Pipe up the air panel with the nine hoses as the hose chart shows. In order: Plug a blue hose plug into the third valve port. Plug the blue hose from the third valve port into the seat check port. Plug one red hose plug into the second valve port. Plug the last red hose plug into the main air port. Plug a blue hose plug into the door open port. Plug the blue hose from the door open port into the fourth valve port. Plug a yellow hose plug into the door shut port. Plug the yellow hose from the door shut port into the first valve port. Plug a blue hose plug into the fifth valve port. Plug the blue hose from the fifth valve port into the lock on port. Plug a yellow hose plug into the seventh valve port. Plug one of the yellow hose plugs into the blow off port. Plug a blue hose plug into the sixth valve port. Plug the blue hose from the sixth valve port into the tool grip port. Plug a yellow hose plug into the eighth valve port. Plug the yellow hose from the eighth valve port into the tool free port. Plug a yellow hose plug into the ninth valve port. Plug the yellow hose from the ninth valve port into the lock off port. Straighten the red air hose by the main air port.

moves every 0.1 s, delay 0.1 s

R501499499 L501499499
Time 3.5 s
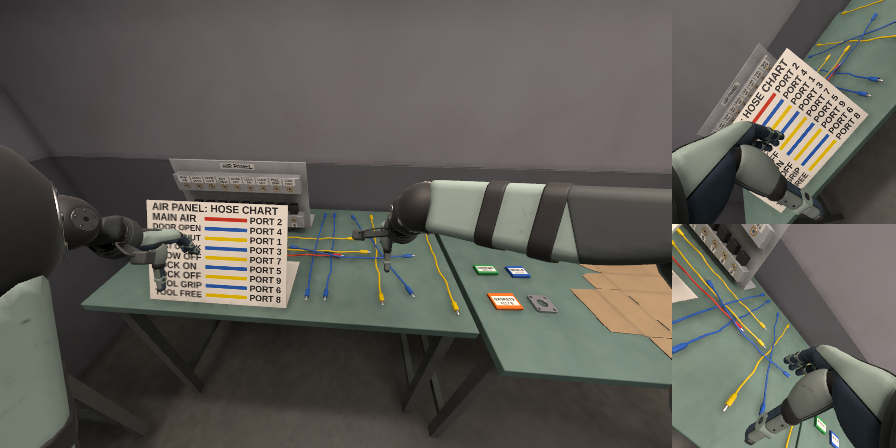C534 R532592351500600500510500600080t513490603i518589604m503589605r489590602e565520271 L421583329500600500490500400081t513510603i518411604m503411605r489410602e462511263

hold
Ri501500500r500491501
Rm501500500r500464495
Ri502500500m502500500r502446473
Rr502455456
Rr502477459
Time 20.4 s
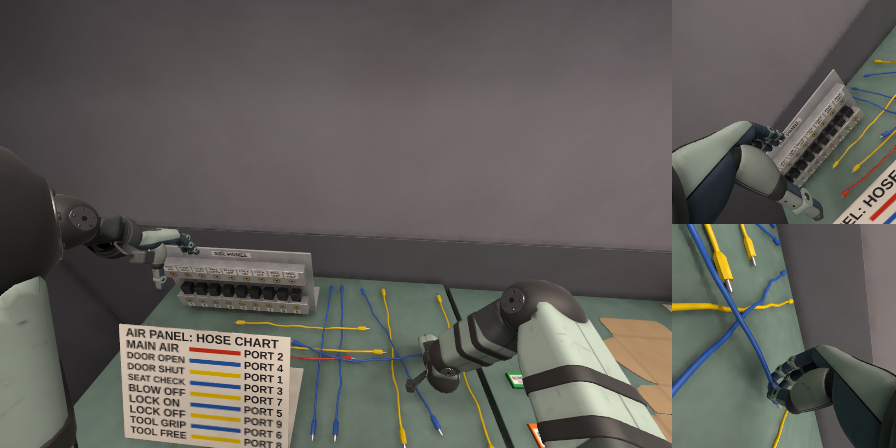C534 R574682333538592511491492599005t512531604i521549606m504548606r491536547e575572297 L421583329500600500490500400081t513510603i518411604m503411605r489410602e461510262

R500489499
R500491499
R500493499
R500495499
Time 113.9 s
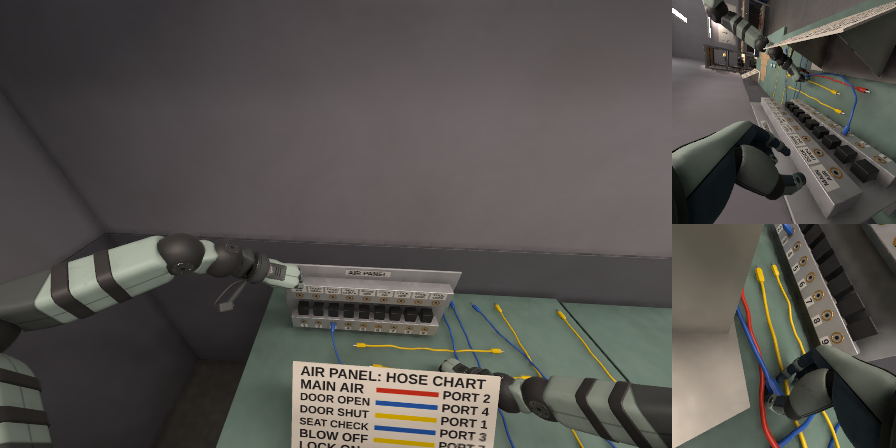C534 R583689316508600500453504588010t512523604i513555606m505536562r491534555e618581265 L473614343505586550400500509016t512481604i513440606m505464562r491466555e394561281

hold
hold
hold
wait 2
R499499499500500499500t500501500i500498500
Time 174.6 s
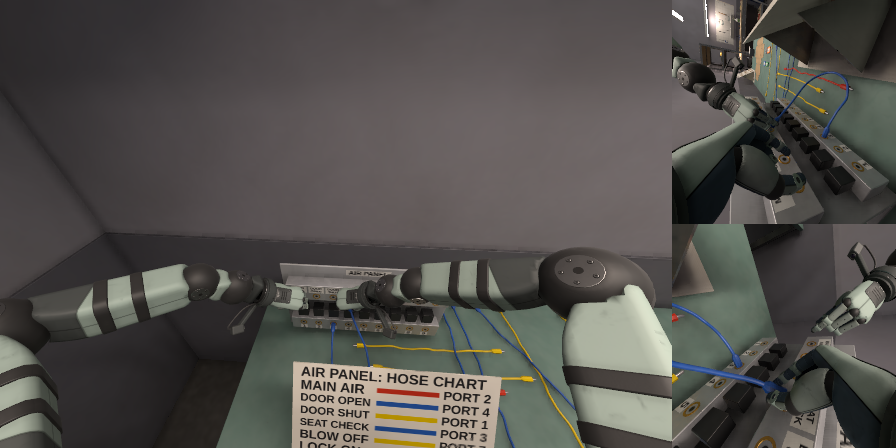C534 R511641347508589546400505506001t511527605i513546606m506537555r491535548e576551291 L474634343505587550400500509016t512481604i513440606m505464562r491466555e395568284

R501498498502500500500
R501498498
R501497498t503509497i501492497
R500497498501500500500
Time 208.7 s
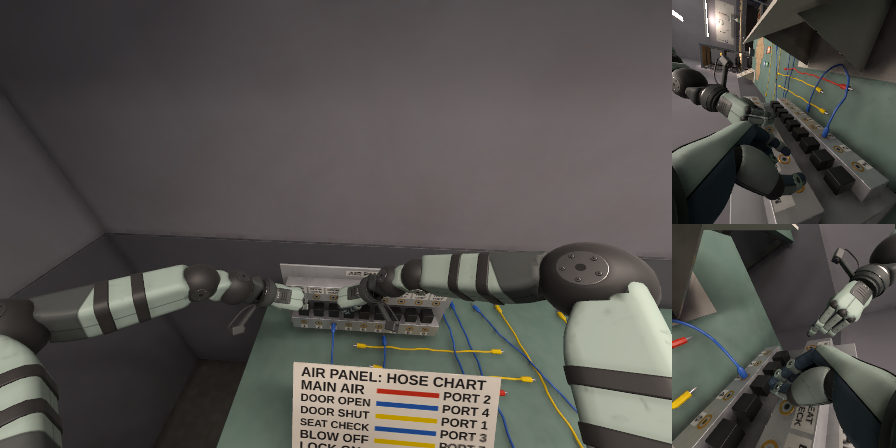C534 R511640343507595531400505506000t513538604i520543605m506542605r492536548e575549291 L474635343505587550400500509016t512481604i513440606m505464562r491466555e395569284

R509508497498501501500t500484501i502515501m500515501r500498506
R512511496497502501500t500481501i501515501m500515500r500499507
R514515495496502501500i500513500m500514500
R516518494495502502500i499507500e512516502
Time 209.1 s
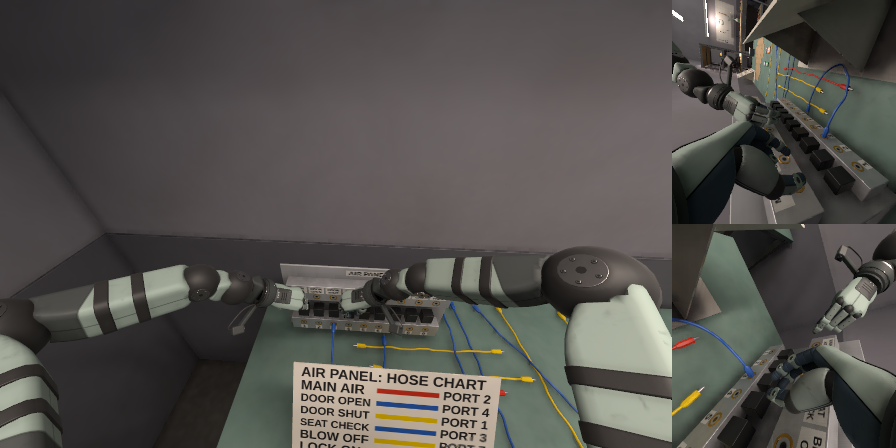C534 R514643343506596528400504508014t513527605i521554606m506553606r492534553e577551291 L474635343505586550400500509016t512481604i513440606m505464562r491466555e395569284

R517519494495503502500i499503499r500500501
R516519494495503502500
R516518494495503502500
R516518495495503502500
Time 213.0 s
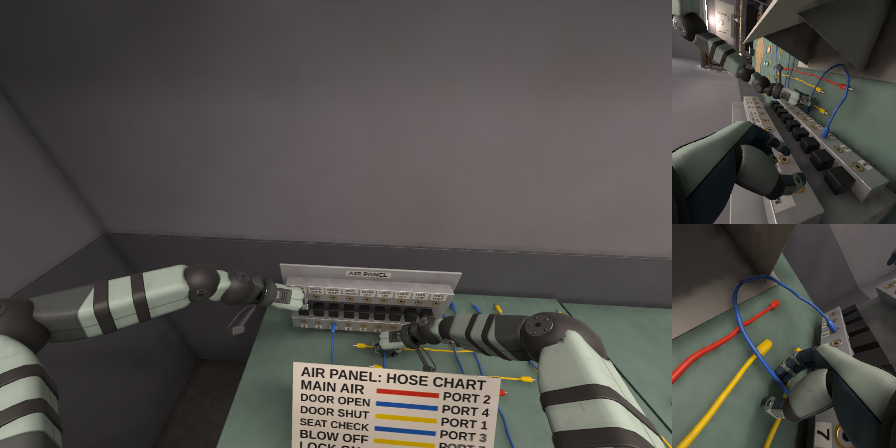C534 R543689337502600509402500519029t513519605i520560605m505561605r492534556e587586292 L474635343505587550400500509016t512481604i513440606m505464562r491466555e395569284

R506499498
R506499499500501501500
R506499499500501501500
R506500498500501500500e505504497
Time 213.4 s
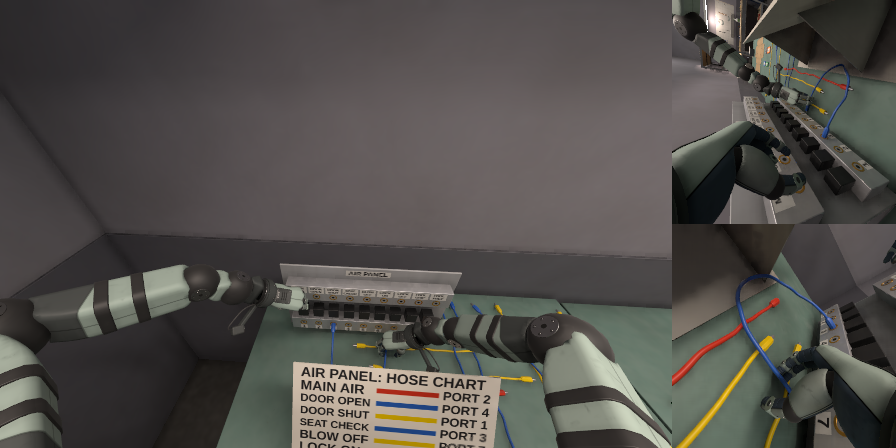C534 R545689337502600509402500521029t513519605i520560605m505561605r492534556e589585291 L474635343505586550400500509016t512481604i513440606m505464562r491466555e395569284

R506500498500502500500
R506500498
R506499498500501500500
R506499498500501499500
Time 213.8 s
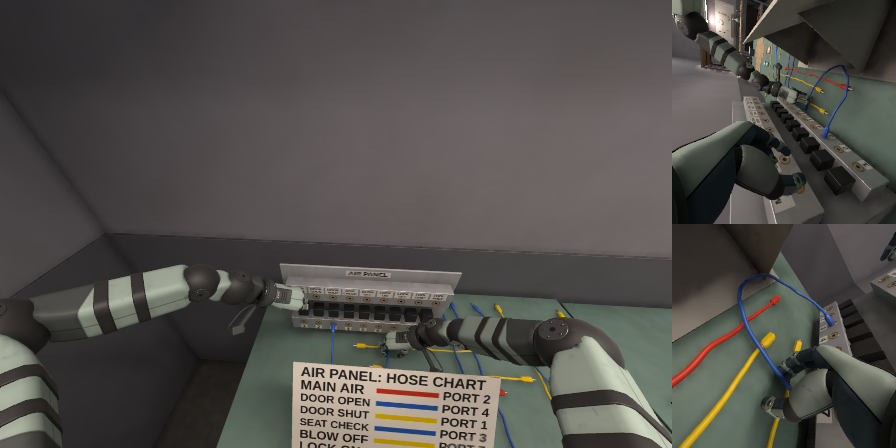C534 R548689337502600508403500523029t513519605i520560605m505561605r492534556e591586290 L474635343505587550400500509016t512481604i513440606m505464562r491466555e395569284

R506499499
R506499499500501500500
R506499499500502501500
R506499498
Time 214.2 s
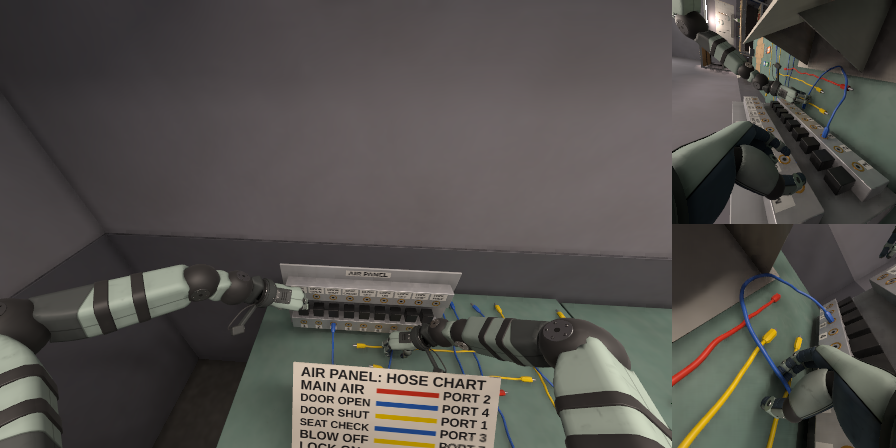C534 R550689337502600508403500524029t513519605i520560605m505561605r492534556e593585289 L474635343505586550400500509016t512481604i513440606m505464562r491466555e395569284

R506499498500501500500
R506499498500501500500
R506500498500502500500
R506500498
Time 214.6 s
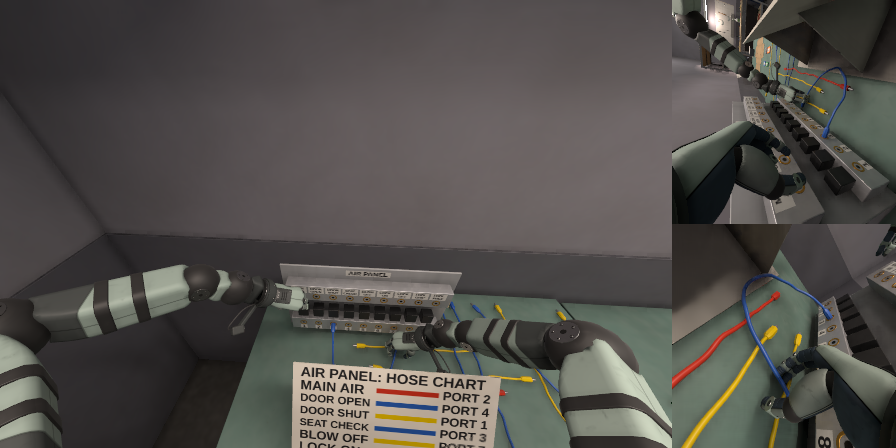C534 R553689336502600508404500526029t513519605i520560605m505561605r492534556e594585289 L474635343505586550400500509016t512481604i513440606m505464562r491466555e395569284

R505499498501501500500
R506499499501501500500
R506499499500502500500
R506499499
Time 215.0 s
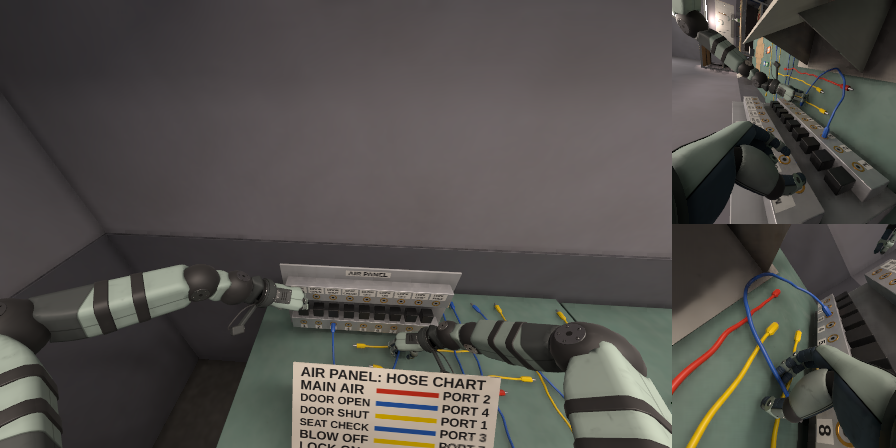C534 R555689336502600508404500529029t513519605i520560605m505561605r492534556e596585287 L474635343505586550400500509016t512481604i513440606m505464562r491466555e395569284

R506499498500501500500
R506500498500501500500
R506500498500501500500
R506499498500501500500
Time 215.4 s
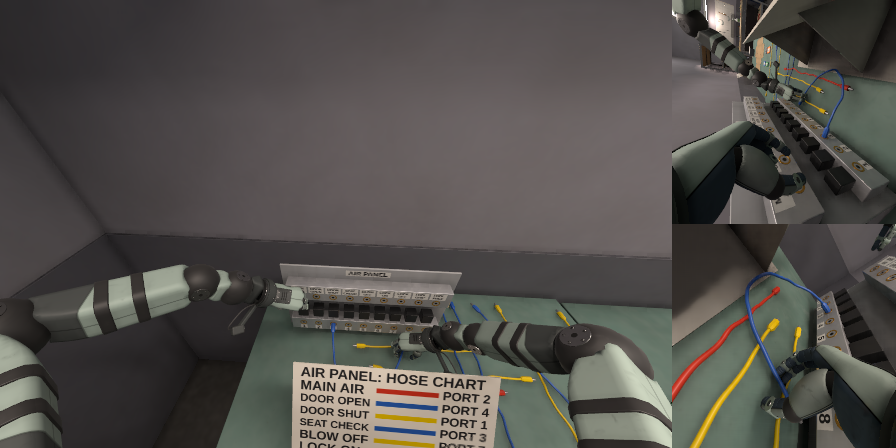C534 R558689336502600508405500530029t513519605i520560605m505561605r492534556e597585287 L474635343505587550400500509016t512481604i513440606m505464562r491466555e395569284

R506499499500502500500
R506500499
R506500498500501500500
R505499498500501500500
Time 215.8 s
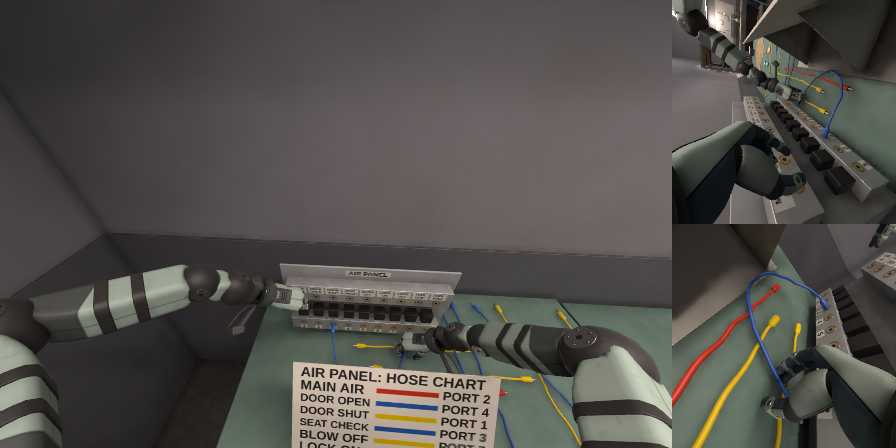C534 R560689336502600508405500532029t513519605i520560605m505561605r492534556e598585286 L474635343505586550400500509016t512481604i513440606m505464562r491466555e395569284

R505499498500502500500
R506499498
R506499498500501500500
R506499499500501500500
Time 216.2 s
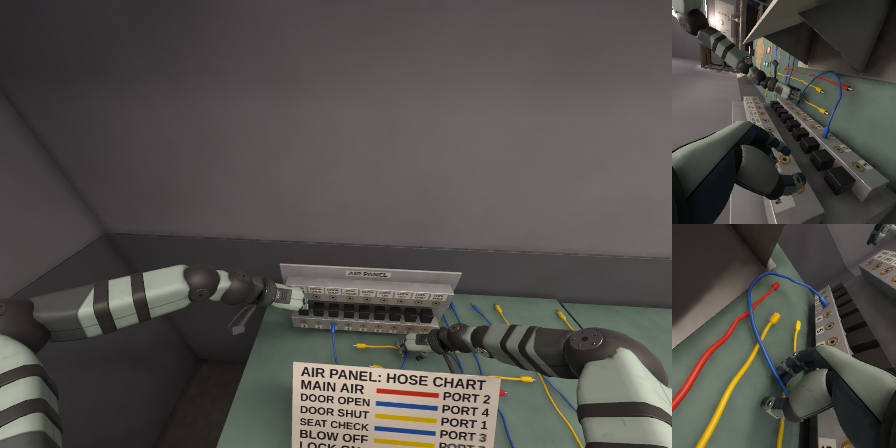C534 R562689335503600508406500534029t513519605i520560605m505561605r492534556e600585285 L474635343505586550400500509016t512481604i513440606m505464562r491466555e395569284

R506499499
R506500498500502500500
R506499498
R505499498
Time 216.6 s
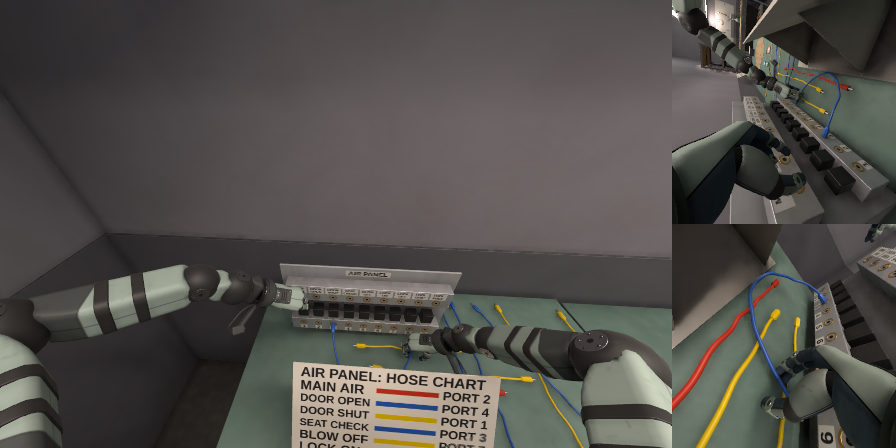C534 R565689335503600508407500536029t513519605i520561605m505561605r492534556e601585284 L474635343505587550400500509016t512481604i513440606m505464562r491466555e395569284

R505499499501501500500
R506499499
R506499498500502500500
R506499498
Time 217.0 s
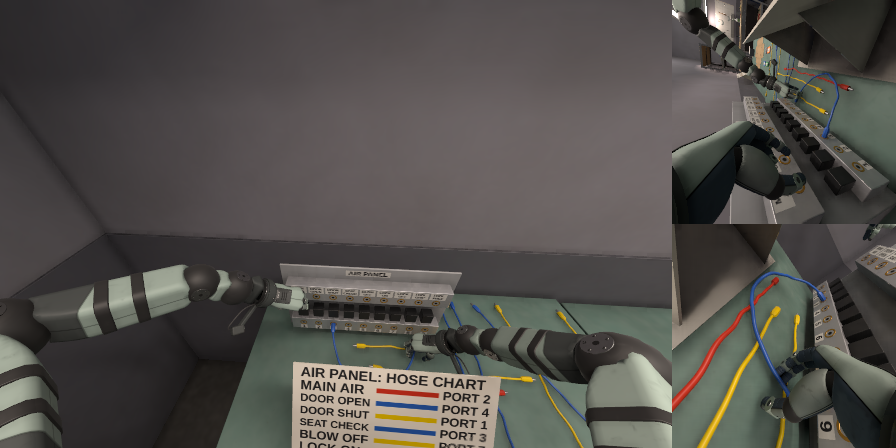C534 R567689335503600508407500537029t513519605i520561605m505561605r492534556e602585283 L474635343505587550400500509016t512481604i513440606m505464562r491466555e395569284

R506500498500501500500
R506500499500501500500
R505500498
R505499498500502500500
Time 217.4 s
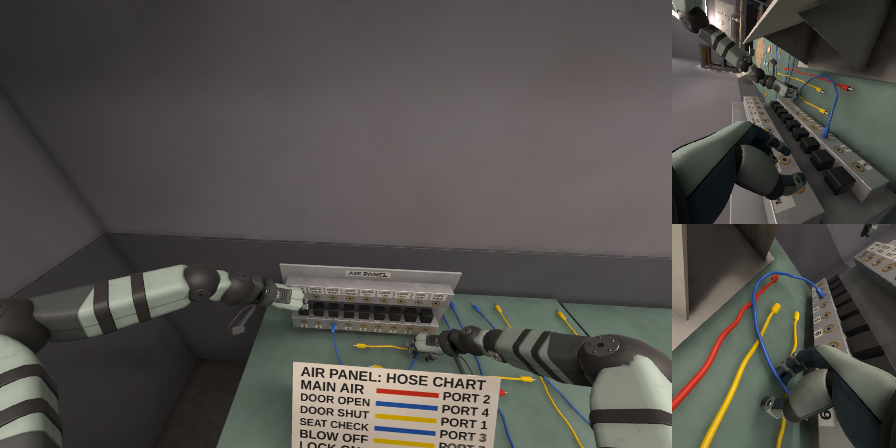C534 R569689335503600508408500539029t513519605i520561605m505561605r492534556e603585283 L474635343505586550400500509016t512481604i513440606m505464562r491466555e395569284

R506499498
R506499499
R506499499500501500500
R505500499
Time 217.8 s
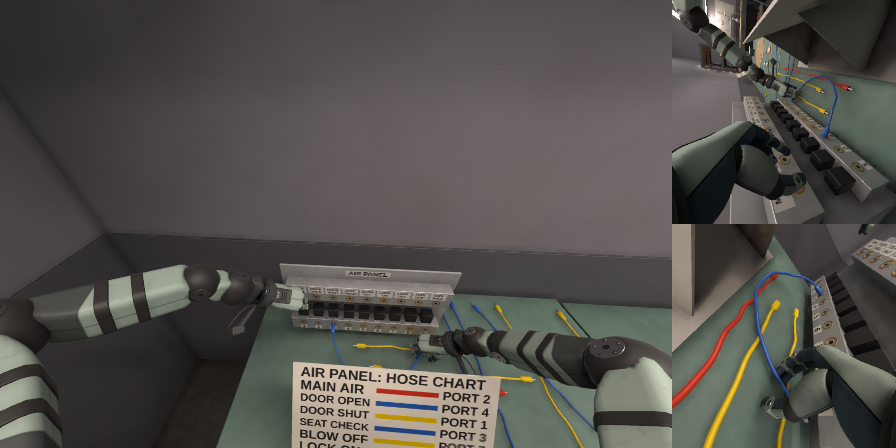C534 R572689335503600508409500541029t513519605i520561605m505561605r492534556e604585282 L474635343505586550400500509016t512481604i513440606m505464562r491466555e395569284

R503500499500501500500
R502500498
hold
R501499499
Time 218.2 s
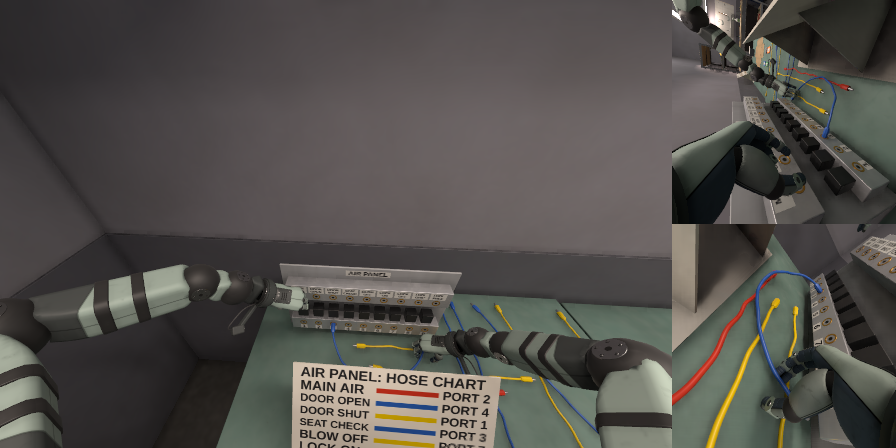C534 R573689335503600507409500542029t513519605i520561605m505561605r492534556e604585281 L474635343505587550400500509016t512481604i513440606m505464562r491466555e395569284

Ri499500501
R500499499
hold
Ri500499500
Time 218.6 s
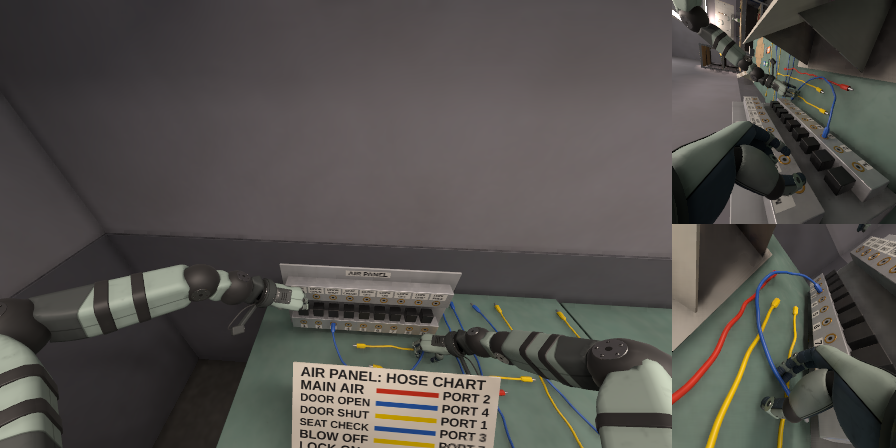C534 R573689335503600507409500542030t513518605i519561606m505561605r492534556e604585281 L474635343505587550400500509016t512481604i513440606m505464562r491466555e395569284

R500498499
R500495499
R500492499
R500488499
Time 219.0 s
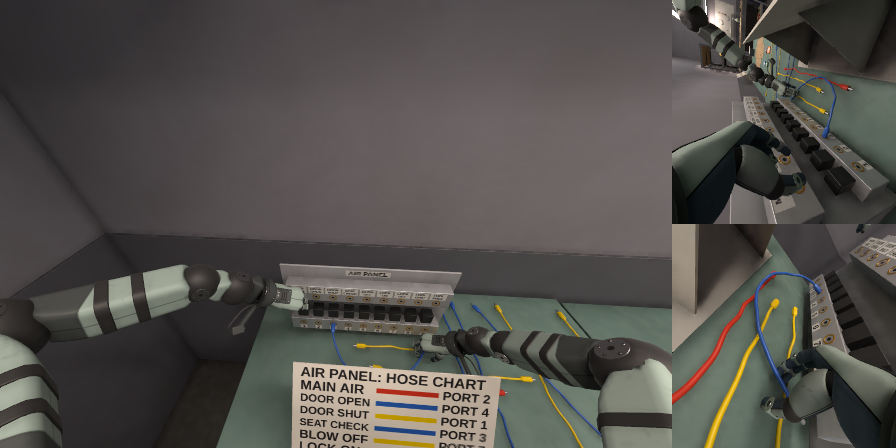C534 R573688335503600507409500542030t513518605i520561606m505561605r492534556e604584281 L474635343505587550400500509016t512481604i513440606m505464562r491466555e395569284

R500486499
R499485499
R499487499
R500489499e503495497
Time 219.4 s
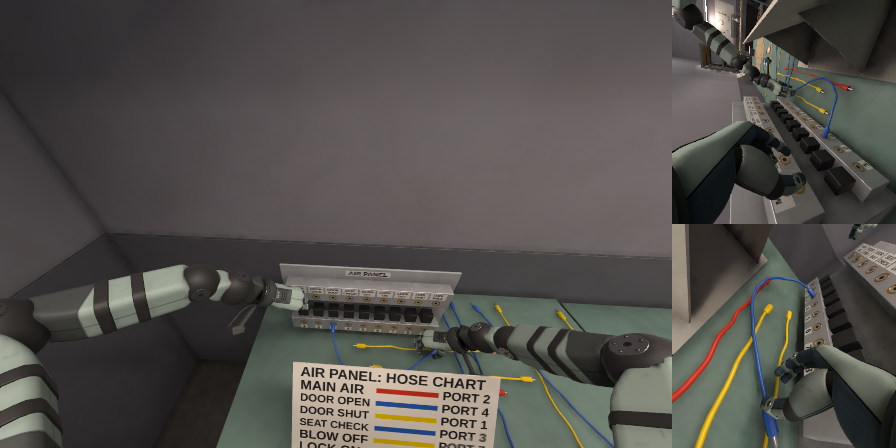C534 R573683335503600508409500542029t513518605i520560606m505561605r492534556e606580280 L474635343505586550400500509016t512481604i513440606m505464562r491466555e395569284

R500493498
hold
hold
hold
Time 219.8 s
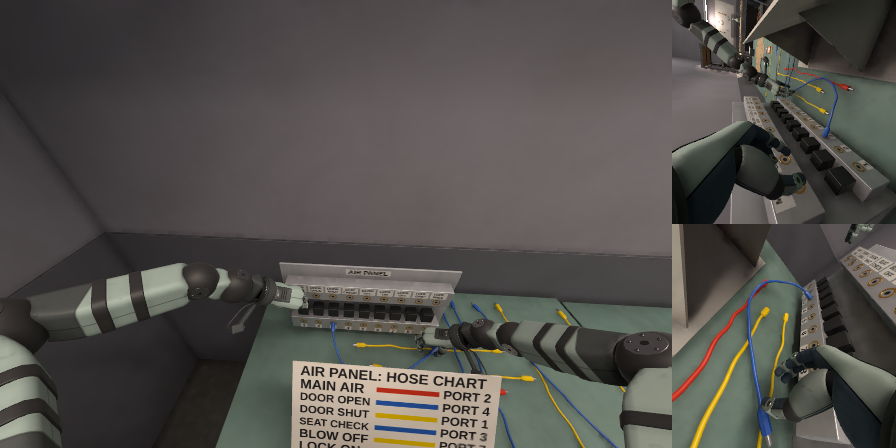C534 R573679335503600507409500542029t513518605i520560606m505561605r492534556e607577279 L474633343505586550400500509016t512481604i513440606m505464562r491466555e394568284

hold
R500499499501501500500t500502499i500498499m500497500
R502499499501502500500t500506499i500496499m500498500r500500499
R504499499502504501500t500502500i500498500m500499500r500499500
R505499499503505502500t500501500m500499500r500499500
